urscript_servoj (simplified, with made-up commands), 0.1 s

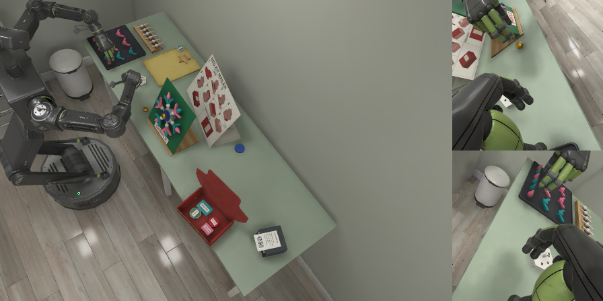R joints 101 49 -101 100 119 -56 -40, 463 -129 982, 0 0 -100, 13 99 0, 60, tips 15 9 124, 24 85 125, 7 85 125, -10 40 66, -22 39 59. L joints 91 51 -87 99 114 -64 -40, 463 141 983, 0 0 -100, -11 99 0, 56, tips 15 -12 124, 23 -82 126, 6 -82 125, -10 -40 66, -21 -39 60. Torso joints 398. Base. Camera 124 -1286 2444, 34 33 -88, 81 -58 10
right: servoj([1.7640, 0.8551, -1.7643, 1.7439, 2.0835, -0.9756, -0.7028])
right: rq_move(94)
right: set_thumb([0.015, 0.009, 0.124])
right: set_index([0.024, 0.085, 0.125])
right: set_middle([0.007, 0.085, 0.125])
right: set_ring([-0.010, 0.040, 0.066])
right: set_little([-0.022, 0.039, 0.059])
left: servoj([1.5908, 0.8850, -1.5251, 1.7313, 1.9870, -1.1099, -0.6968])
left: rq_move(107)
left: set_thumb([0.015, -0.012, 0.124])
left: set_index([0.023, -0.082, 0.126])
left: set_middle([0.006, -0.082, 0.125])
left: set_ring([-0.010, -0.040, 0.066])
left: set_little([-0.021, -0.039, 0.060])
set_torso([0.398])
set_base([0.000, 0.000, 0.0000])

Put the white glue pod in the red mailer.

right: servoj([1.7647, 0.8551, -1.7645, 1.7448, 2.0834, -0.9761, -0.7017])
right: rq_move(93)
right: set_little([-0.021, 0.039, 0.059])
left: servoj([1.5908, 0.8860, -1.5248, 1.7322, 1.9878, -1.1101, -0.6969])
left: set_thumb([0.015, -0.011, 0.124])
left: set_index([0.023, -0.083, 0.126])
set_base([0.047, 0.016, 0.0000])
